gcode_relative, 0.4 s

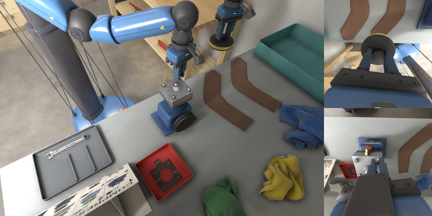R 628 7 1089, 0 0 -100, 27 96 0, 12. L 689 299 1107, 0 0 -100, -60 -80 0, 36. Base. Camera 830 -452 1589, -29 49 -82, 86 51 0

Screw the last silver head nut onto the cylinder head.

T1 G91 G1 X0.3 Y0.2 Z-7.7 A0.0 B0.0 C0.0 S0.0
T2 G91 G1 X0.0 Y0.0 Z0.0 A0.0 B0.0 C0.0 S0.0
